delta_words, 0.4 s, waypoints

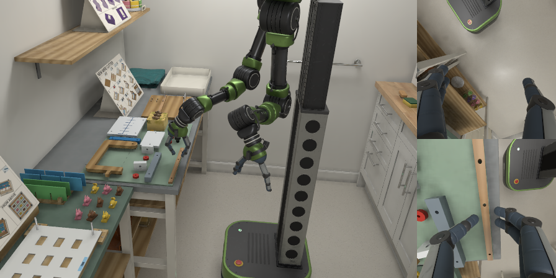R -114 886 1575, 1 100 0, 99 -1 -10, 27, tips 0 -22 145, 12 22 147, -12 22 147. L 183 782 1207, 1 100 6, 72 4 -70, 126, tips 0 75 145, 12 -74 147, -12 -74 147. Base. Camera 949, 1 46 89, 100 -3 0

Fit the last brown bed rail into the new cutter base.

R left 1 up 2 near 27 tipaway 0 open 1t500501500i500499500m500500500 L right 0 B500500500
